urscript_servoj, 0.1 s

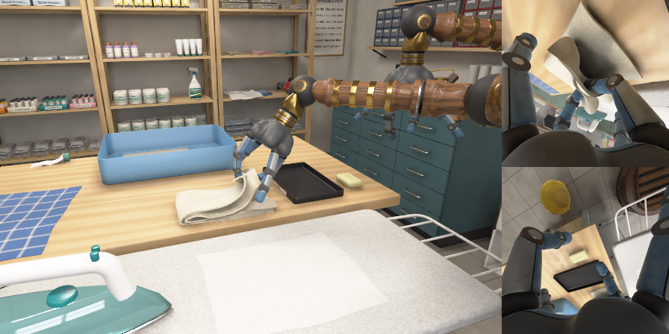R joints 31 90 -81 100 91 -99 -41, 678 -73 182, 0 0 -100, -34 94 0, 75, tips 0 -47 179, 146 0 158, 0 47 179, -146 0 158. L joints -47 78 90 91 -106 -66 52, 739 376 75, 0 60 -80, 0 -80 -60, 4, tips 0 10 175, 115 0 177, 0 -14 176, -120 0 176. Torso joints 301. Camera -67 622 424, 89 -29 -35, -32 -95 -2
servoj([0.5421, 1.5649, -1.4122, 1.7387, 1.5905, -1.7262, -0.7190]) # right
rq_move(157) # right
set_thumb([0.000, -0.047, 0.179]) # right
set_index([0.146, 0.000, 0.158]) # right
set_middle([0.000, 0.047, 0.179]) # right
set_ring([-0.146, 0.000, 0.158]) # right
servoj([-0.8168, 1.3693, 1.5647, 1.5919, -1.8544, -1.1503, 0.9044]) # left
rq_move(250) # left
set_thumb([0.000, 0.010, 0.175]) # left
set_index([0.115, 0.000, 0.177]) # left
set_middle([0.000, -0.014, 0.176]) # left
set_ring([-0.120, 0.000, 0.176]) # left
set_torso([0.301])

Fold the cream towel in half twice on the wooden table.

set_thumb([0.000, -0.048, 0.178]) # right
set_middle([0.000, 0.047, 0.178]) # right
servoj([-0.8332, 1.3448, 1.5621, 1.5832, -1.8570, -1.1483, 0.9366]) # left
rq_move(255) # left
set_thumb([0.000, -0.004, 0.165]) # left
set_middle([0.000, 0.009, 0.159]) # left
